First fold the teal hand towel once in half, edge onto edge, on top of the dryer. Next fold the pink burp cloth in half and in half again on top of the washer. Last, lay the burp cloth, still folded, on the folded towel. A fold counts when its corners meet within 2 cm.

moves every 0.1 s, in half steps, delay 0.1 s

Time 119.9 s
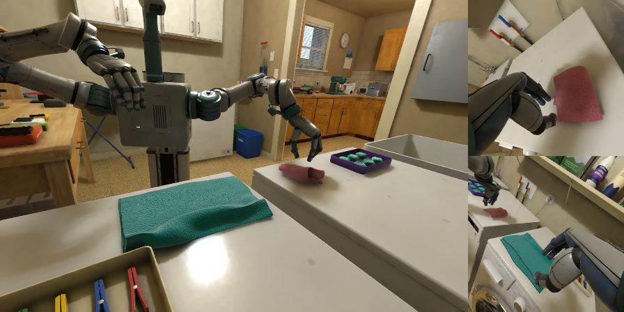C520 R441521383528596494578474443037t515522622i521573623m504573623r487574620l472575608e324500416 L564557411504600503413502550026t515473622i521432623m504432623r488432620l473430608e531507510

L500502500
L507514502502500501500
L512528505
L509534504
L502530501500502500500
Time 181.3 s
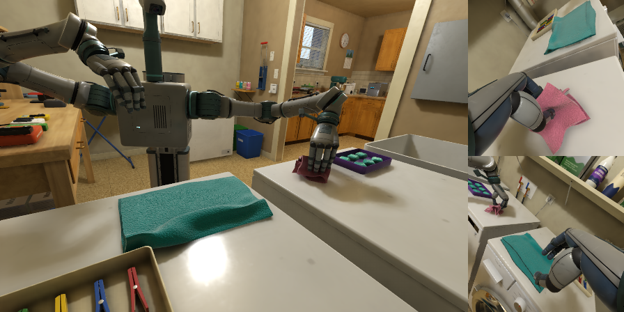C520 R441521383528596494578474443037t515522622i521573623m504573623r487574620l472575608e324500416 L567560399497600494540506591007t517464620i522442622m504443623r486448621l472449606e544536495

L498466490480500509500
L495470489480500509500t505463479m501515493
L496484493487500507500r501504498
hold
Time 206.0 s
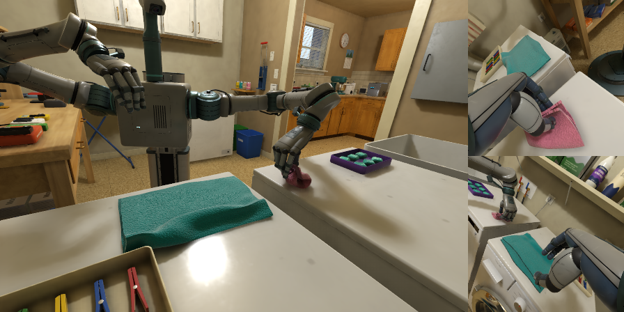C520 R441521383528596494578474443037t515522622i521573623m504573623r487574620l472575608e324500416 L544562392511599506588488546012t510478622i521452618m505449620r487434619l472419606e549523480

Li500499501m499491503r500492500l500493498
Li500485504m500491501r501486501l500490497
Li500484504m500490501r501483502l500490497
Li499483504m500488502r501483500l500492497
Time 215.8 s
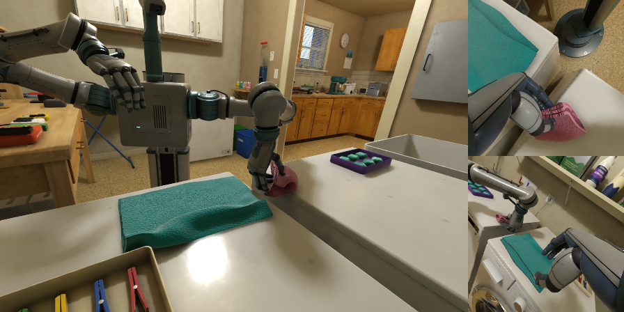C520 R441521383528596494578474443037t515522622i521573623m504573623r487574620l472575608e324500416 L535566385564573523569432524013t510478623i521452618m504450618r489416620l472409603e550529455

L517500504493474512500
L517500504493472512500
L517500504495472512500
L519500503494474510500
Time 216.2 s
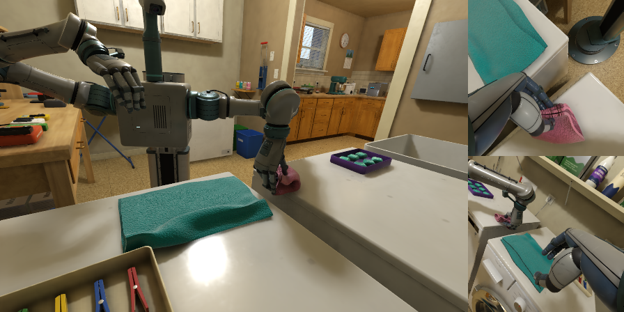C520 R441521383528596494578474443037t515522622i521573623m504573623r487574620l472575608e324500416 L537565386554579530568438539012t509478622i522452618m504450618r489416620l472409603e551528459

L520502505494472510500
L520502505496474507500
L514502505497484505500
L507504502
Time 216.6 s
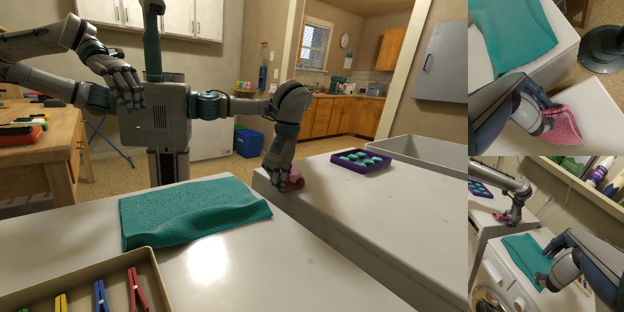C520 R441521383528596494578474443037t515522622i521573623m504573623r487574620l472575608e324500416 L540565387542584536563445555012t508478622i522452618m504450618r489415620l472409603e551527463

hold
hold
Li499499501m500492504r498492500l500494497
Li499485504m500489502r499497501l500491495
Li499484505m500489503r499497501l500491495
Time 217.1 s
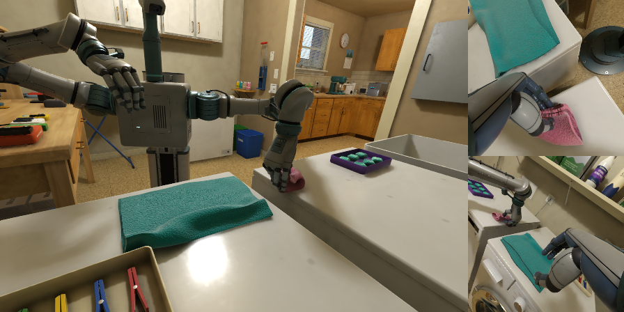C520 R440521383528596494578474443037t515522622i521573623m504573623r487574620l472575608e324500416 L540565387540584536562446557013t508477622i522450618m504448619r489414620l472408603e551527464

Li499483503m500483505r500497501
Li499483502m500483505r500496501
Li499484501m500483504r500495500
Li498485501m500483504r500494500
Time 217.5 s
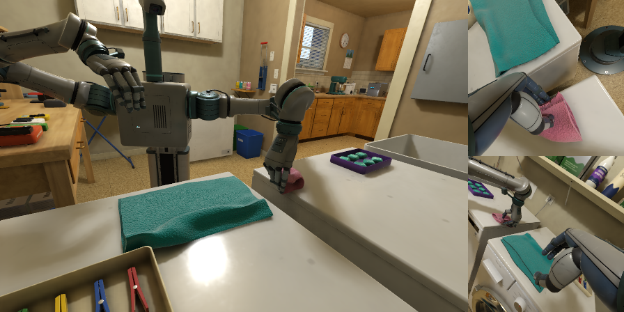C520 R441521384528596494578474443037t515522622i521573623m504573623r487574620l472575608e324500416 L541564388540584536562446557023t510472622i520434623m504436622r488410621l472399598e551527464

L500510498502500501500i498485500m500483503r500494500
L500512498i498485500m500483503
Li499485500m500483503r499494499
Li500485500m500483503r499493499
Li501485500m500483503r499493499
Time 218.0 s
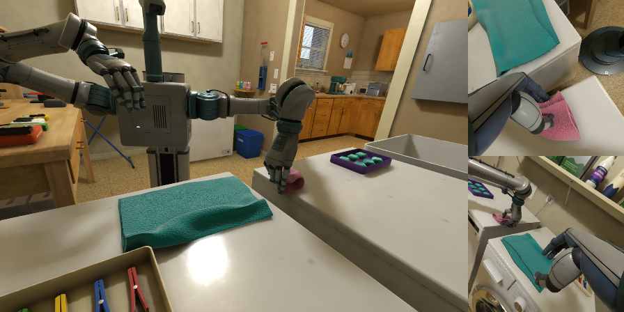C520 R440521384528596494578474443037t515522622i521573623m504573623r487574620l472575608e324500416 L541564388540585536562447558026t511472621i519430623m504432623r488403621l472398598e551527464

Li502485500m500483503r500494499
Li503485500m500483503r500493498
Li502487498m500483503
Li500488498m500483503
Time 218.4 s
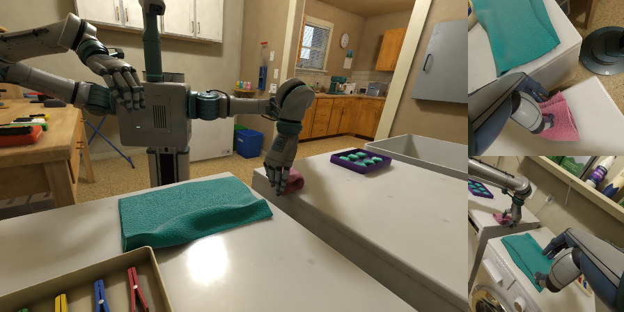C520 R440521384528596494578474443037t515522622i521573623m504573623r487574620l472575608e324500416 L541564387540585536562447558033t511472622i522415623m505433622r488396620l472398598e551527464

Li499488497
L502510500499502504500i499488497
L502506501493504512500
L503502503486504520500
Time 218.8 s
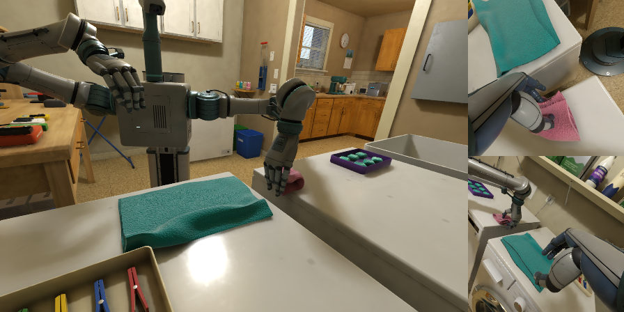C520 R440521384528596494578474443037t515522622i521573623m504573623r487574620l472575608e324500416 L541564387538586534563449558041t511472622i521399620m505433622r488395619l472398598e551527465

L500500502485504522500m500483503
L500498502485506522500m500483503
L502498501483506523500m500483502
L502496501483504523500m499482500
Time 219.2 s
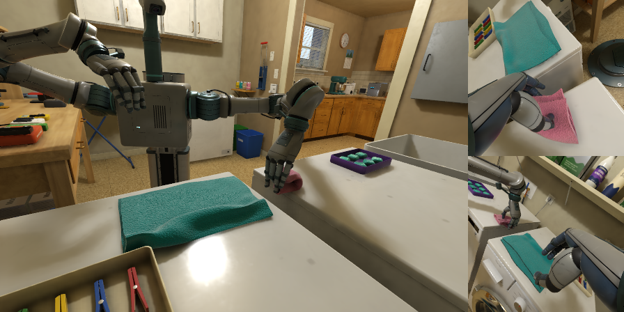C520 R441521383528596494578474443037t515522622i521573623m504573623r487574620l472575608e324500416 L541563387525594522572467561050t511472621i521396619m505417625r488394619l472398598e550526472

L503492503483504523500t500499500m499484499
L502494501486504518500m499485498
L502498500492502510500t500498499m500491498
hold
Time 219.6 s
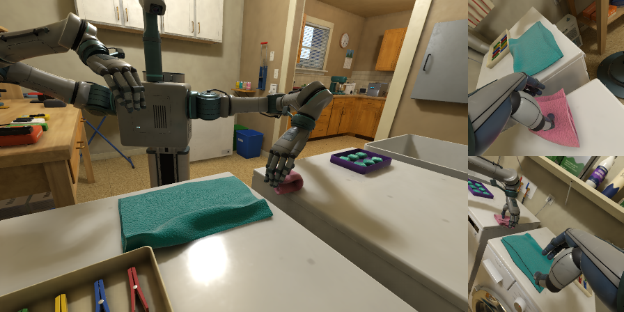C520 R441521383528596494578474443037t515522622i521573623m504573623r487574620l472575608e324500416 L541562387512599510577485562060t511472622i521396619m504398624r488394619l472398598e550525478

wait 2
Lt501499499
L500500500
L500490498499500502500
L500476498497502503500t500499499
